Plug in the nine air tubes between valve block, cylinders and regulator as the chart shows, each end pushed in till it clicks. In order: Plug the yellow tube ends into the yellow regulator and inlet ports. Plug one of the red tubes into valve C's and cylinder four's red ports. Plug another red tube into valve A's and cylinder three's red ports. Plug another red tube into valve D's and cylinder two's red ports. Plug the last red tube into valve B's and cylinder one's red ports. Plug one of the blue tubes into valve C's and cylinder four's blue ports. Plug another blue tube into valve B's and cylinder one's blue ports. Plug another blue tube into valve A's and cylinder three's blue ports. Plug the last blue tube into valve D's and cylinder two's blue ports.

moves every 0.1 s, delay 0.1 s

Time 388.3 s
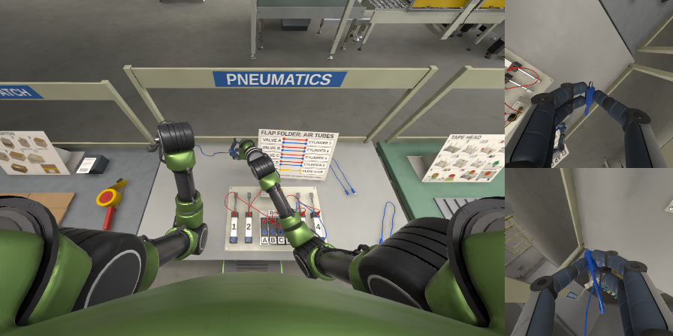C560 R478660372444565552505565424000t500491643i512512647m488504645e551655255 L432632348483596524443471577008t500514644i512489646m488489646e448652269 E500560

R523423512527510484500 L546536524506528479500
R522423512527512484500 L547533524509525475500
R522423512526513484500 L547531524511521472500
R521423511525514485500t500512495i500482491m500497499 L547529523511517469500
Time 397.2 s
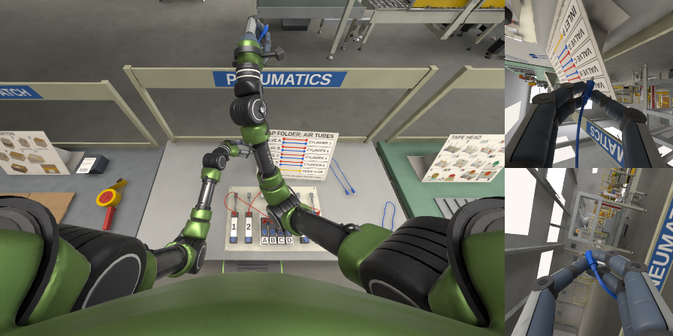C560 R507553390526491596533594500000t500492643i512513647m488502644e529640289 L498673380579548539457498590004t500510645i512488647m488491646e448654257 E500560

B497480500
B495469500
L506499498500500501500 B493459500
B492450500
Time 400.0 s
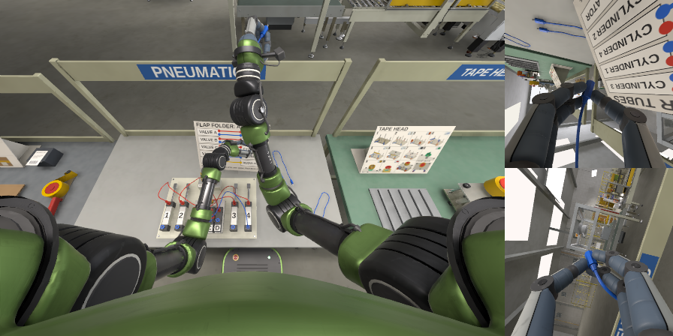C560 R507553390526491596533594500000t500492643i512513647m488502644e528640289 L498673380578548539457498590004t500510645i512488647m488491646e447654258 E500560

hold
R493514489494494508500 L485498489498498502500
R483531480488488517500 L468497480496495505500
R472546471482483525500 L449496469493491507500
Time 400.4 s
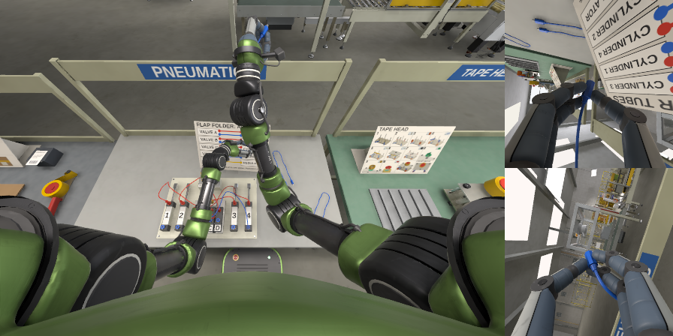C560 R506554389525493597531595499000t500492643i512513647m488502644e529640288 L497673379578549539456498590004t500510645i512488647m488491646e448654257 E500560

R467552466478481528500 L440495463491489508500i500515494m500508497
R465557464475481528500 L436495461489487508500t500487494i500516492m500509496
R465560465472481527500 L435495461488486508500t500486494i500517492m500510496
R465562466469483525500 L435496462487484507500t500485493i500518491m500511495
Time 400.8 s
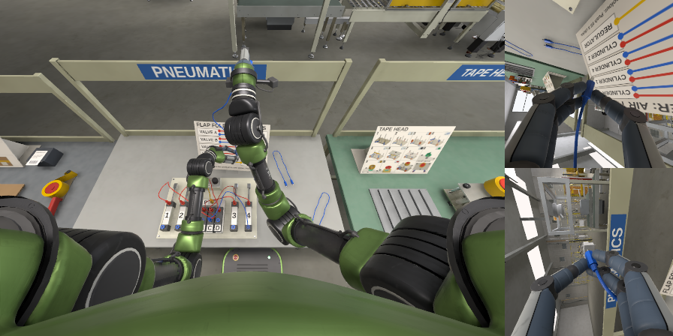C560 R495572379501521598503598479000t500492643i512513647m488502644e530645279 L477672369569559542446503584004t500510645i512488647m488491646e446655245 E500560

R464562467467485524500 L435496462486482507500i500518492
R463562466466487521500 L435496461486481506500
R463562466464488519500 L435495461486479505500
R463562465463490516500 L434495461486478504500
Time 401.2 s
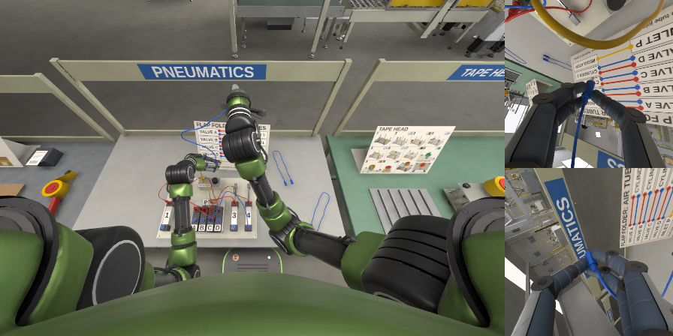C560 R481595367472552581483580443000t500492643i512513647m488502644e531648272 L454671355554571545429510570003t500510645i512489647m488492646e447655236 E500560

R463562466461492513500 L434495461485476503500
R463562467459494509500 L434496461485474503500
R463562468458496506500 L434496461485473502500t500484492i500515493m500511495
R463560469457498503500 L435496462485472500500
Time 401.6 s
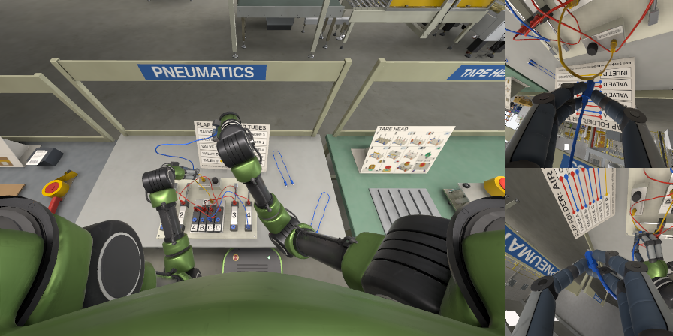C560 R468618355454575547480543412000t500492643i512514647m488502644e531648272 L430669342539580545413517545003t500510645i512489647m488492646e450654234 E500560

R464559469457499499500 L434495462485471499500
R466556470457500495500 L434495462485469498500
R469553471457501491500 L434496461486469497500
R473549473459502488500 L434497460488470497500
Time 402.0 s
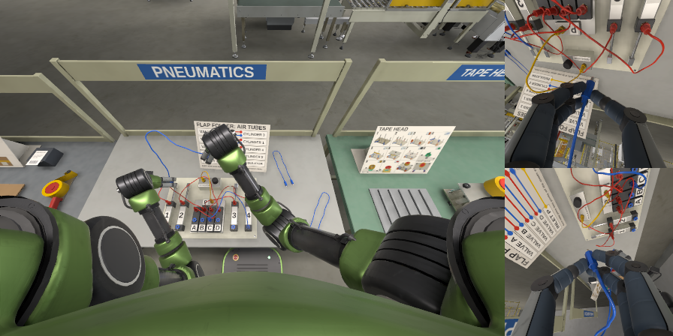C560 R454640343453588503481493402000t500492643i512513647m488502644e525644277 L407668329525587542403523510002t500510644i512488647m488492646e451655238 E500560

R476546473462502486500 L435499459491473498500
R477549467472501488500 L440505455495480501500
R478554459484500493500 L449514451498487503500
R481559451494500497500 L472529450499494502500
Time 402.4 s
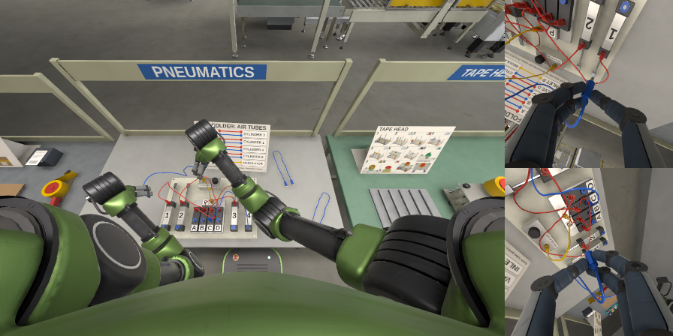C560 R445658332466586463474454415000t500492643i512513647m488502644e517637284 L384668314515591538407526476002t500509644i512488647m488493646e447655245 E500560

R485561446499500499500 L496542452498500500500
R489563446500499499500 L519553460498505497500
R491563449501499499500 L529557468500508496500
R494559458510501501500 L527553476509509498500t500487494i500514494m500508496
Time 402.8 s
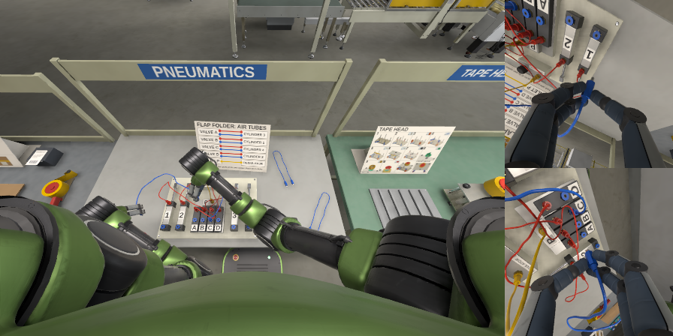C560 R439679315470585458473450418000t500492643i512514647m488502644e519643274 L379681299515592537407526473002t500509644i512488647m488493646e457654240 E500560

R497552468520502504500 L519545482519507501500t500489495i500512495m500506497
R500540478526501507500 L511535487525502505500t500488495i500513495m500508497
R502529485525500507500 L507526490524498507500t500486494i500515494m500509496
R502517492518500506500 L504516493517496506500t500484492i500516493m500511495
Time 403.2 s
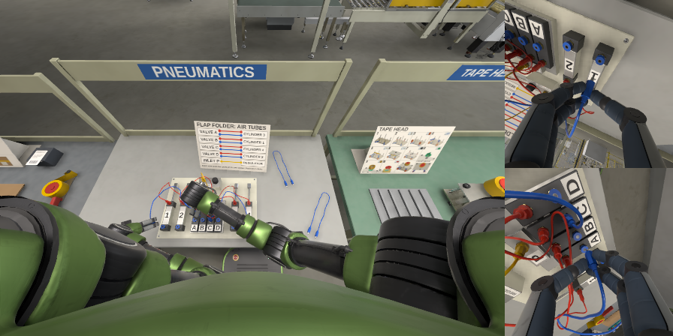C560 R437698303467591474473465410000t500492643i512514647m488502644e527649262 L387698292519584551406530486003t500510644i512488647m488492646e474651236 E500560

R501509496511500503500 L502509496510497504500
R500503499505500502500 Lt500487494i500514494m500509496
Lt500490495i500512495m500507497
hold
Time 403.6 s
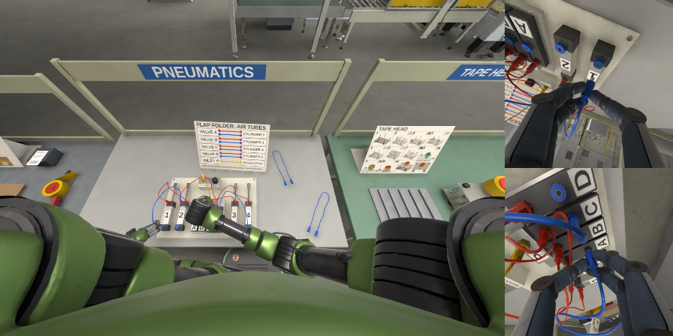C560 R436703302462592489475479405000t500492643i512514647m488502644e532651257 L387703291513576564405527488002t500509644i512487647m488492645e480648239 E500560

hold
hold
hold
hold
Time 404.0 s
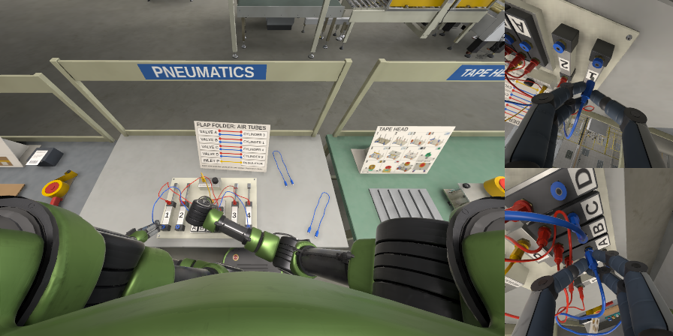C560 R437703302462592490475479405000t500492643i512514647m488502644e533652256 L387703291513576564404527487003t500510644i512487647m488492645e481648238 E500560

R501500500
L502499500
R501500500
hold
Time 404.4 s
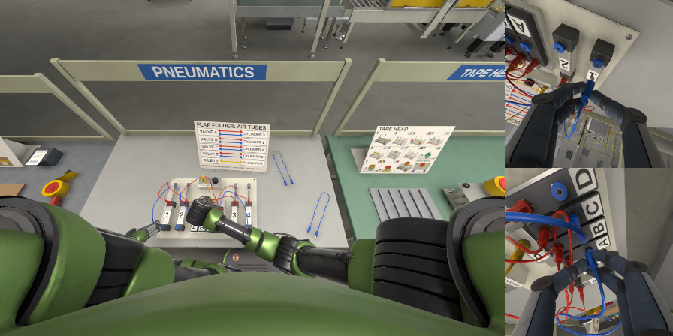C560 R437703302462592490475479405000t500492643i512514647m488502644e533652256 L387703291513576564404527487003t500510644i512487647m488492645e481648238 E500560

hold
R501507500500500499500 L501508499503499499500
R502514501 L501516500505499498500
R502518500 L501519500
R501515500 L500515500
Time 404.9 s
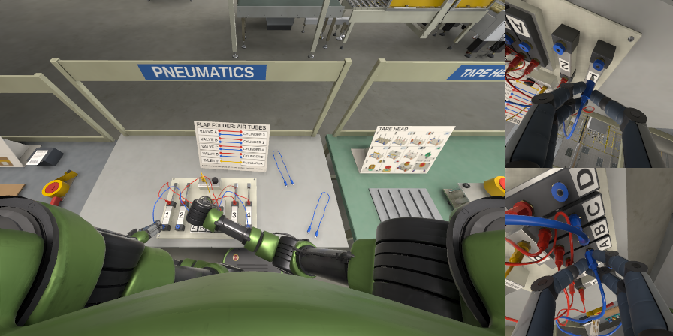C560 R437706302463592490475479405000t500492643i512514647m488502644e532651257 L387705291513574566405528487003t500510644i512487647m488492645e481648239 E500560

R501511499 L500511499501500500500
R501508499 L501508499
R501507499 L501507499
R501507499 L501507499
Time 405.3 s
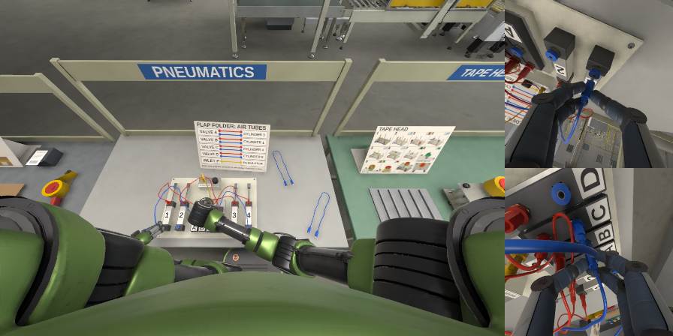C560 R437710303463592490475479405000t500492643i512514647m488502644e532651257 L387710292514572568405529488003t500510644i512487647m488492645e480649240 E500560

R500507500 L501507500
R500509500 L501508500t500488495i500514495m500508497
R500511501 L501510501t500486494i500515494m500509496
R500512500 L500511501t500485493i500517493m500511495
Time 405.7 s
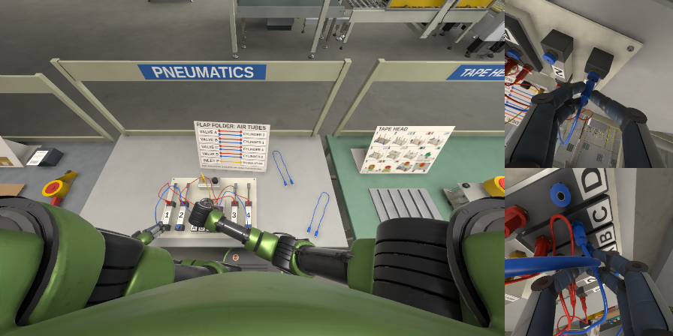C560 R436712303463592490475479405000t500493643i512514647m488502644e531651258 L387712292513572568405529488002t500509644i512487647m488492646e479649240 E500560

R500513500 L500512501
R500513500 L500512501
R499510500 L501510501
hold
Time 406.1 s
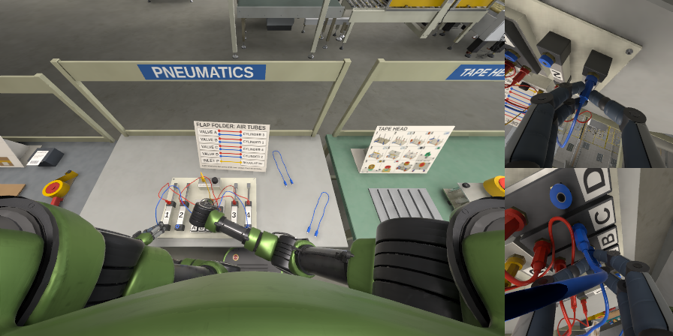C560 R436714303462592490475479405000t500494642i512515647m488502644e531651258 L386714292513572568405529488002t500508643i512486647m488492646e477649241 E500560

hold
hold
R500506500500500499500t500509496 L501507501t500487494i500517493
R500504500t500503498i500488496m500500499 L501505501t500494497i500512495m500505497
R500503500t500492502i500498499m500511502 L501504500t500505501i500501498m500495500
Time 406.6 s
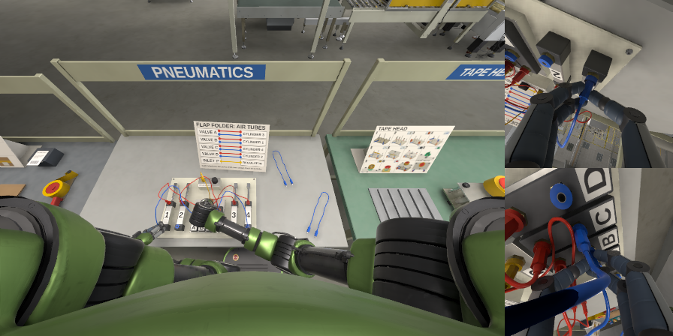C560 R436714303462592490475479405000t500494642i512515647m488502644e530651258 L386713292513572568405529488002t500507643i512486647m488492646e477649241 E500560

R501500500t500485504i500505500m500518503 Lt500514502i500494499m500488501
R505490502t500484504i500506500m500520503 Lt500515503i500493500m500487502
R511476504501500501500t500486503i500506500m500515502 Lt500513502i500493500m500488501
R519458506502501504500t500490502i500504500m500506501 L501498499t500505501i500496501m500494501
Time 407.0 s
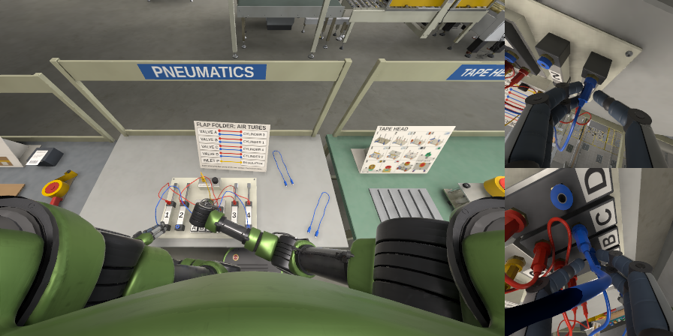C560 R437714303463592490475479405018t500482645i512519647m488516646e532651257 L387714292514572568405529488018t500518645i512482646m488483646e478649240 E500560

R525445509505503508500t500493501i500501500m500501500 L502496497i500499500m500499500
R524435517507505512500t500497500i500499500 L500490489
R518432527509507513500t500502500 L498481480
R510432537510508513500t500504499 L494468468500496502500
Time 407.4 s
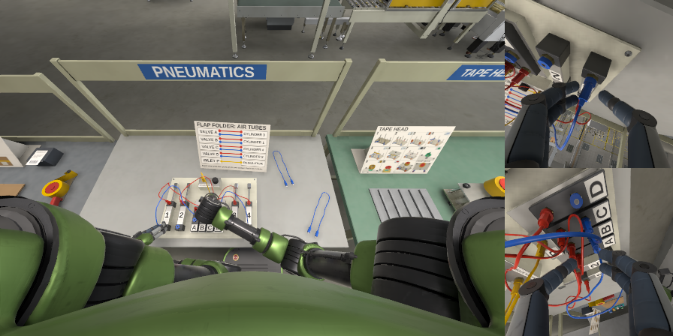C560 R444697307456590495474482405032t500473646i512522647m488522647e541654254 L387714291514572568405529488028t500523646i512478647m488478647e479649240 E500560

R503433544510509512500t500504499 L492456463499492504500
R500436548510510511500 L491442476499495507500
R501438551509510510500 L492432498498501509500
R508443554509511508500t500501500 L494430524499510509500
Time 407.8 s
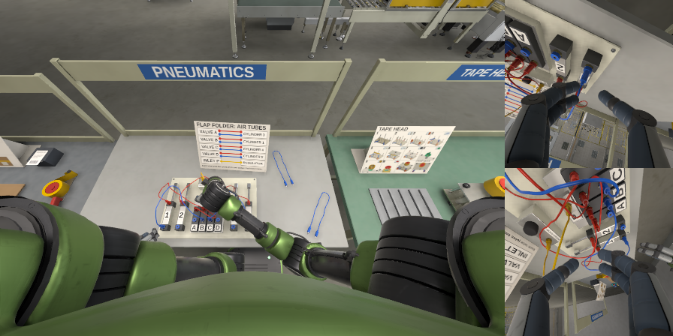C560 R446673321443582510466488407028t500477645i512521647m488522647e541653256 L384700280506573568405525482027t500523646i512478646m488478647e483648247 E500560

R517448556508513506500 L496433541499515509500
R532459556507515504500 L499438553500519508500
R545471553506516502500 L503443559500519507500
R558486548504517500500 L508448564501518505500
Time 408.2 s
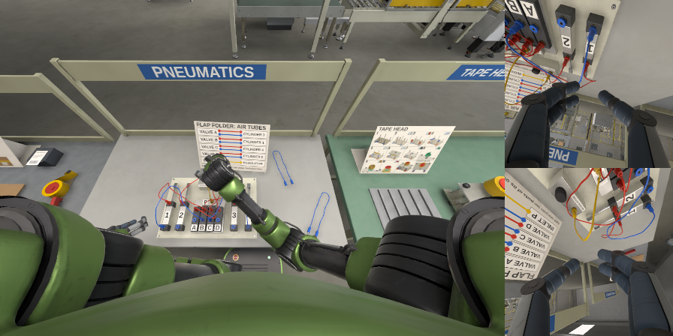C560 R450654341439575527453494412027t500478645i512521647m488522647e536651263 L382676292508575565401514496027t500523646i512478646m488478647e478649240 E500560

R566499542502518498500 L514454567501517503500
R571510536499518496500 L520460569502516501500
R573518530498517494500 L526466570502514500500
R573525523496517493500 L533472570502512499500
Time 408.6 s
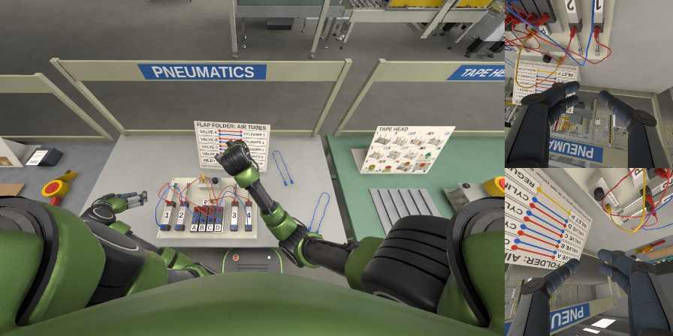C560 R472652358447575540436497423027t500478645i512521647m488522647e540652265 L386660315518576563402509517027t500523646i512478646m488478647e460654238 E500560

R572532516494517492500 L539477569502511498500
R570538510492516492500 L545481566503509497500
R567543504491515491500 L550484563504508497500
R565547498490514491500 L555488559505507497500
